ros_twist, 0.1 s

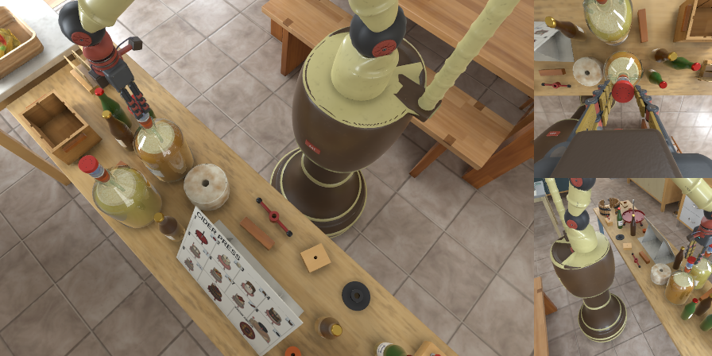R 526 -397 396, 0 1 -100, 1 -100 -1, 44. Base. Camera 669 226 1191, -27 -25 -93, -68 74 0

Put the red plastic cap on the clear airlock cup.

twist: {linear: {x: 0.002, y: 0.000, z: -0.006}, angular: {x: 0.00, y: 0.00, z: 0.00}}
gripper: {position: 0.035}
cmd_vel: {linear: {x: 0.000, y: 0.000}, angular: {z: 0.00}}
